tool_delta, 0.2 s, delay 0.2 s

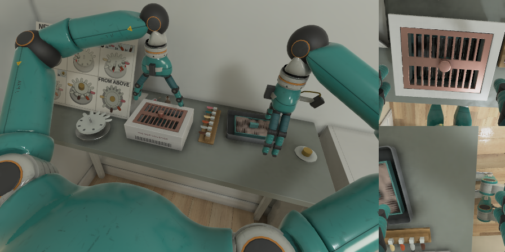R 242 375 413, 0 100 0, -25 0 -97, 126, tips 0 -75 146, 12 74 146, -12 74 146. L -78 385 559, 0 100 0, 97 0 -23, 126, tips 0 76 146, 12 -74 146, -12 -74 146. Base. Camera 1326, 4 67 74, 100 -6 0

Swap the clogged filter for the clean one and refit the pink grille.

R500512495500500500500t500500500i500500500m500499500 L488482477500500500499t500500500i500500500m500500500
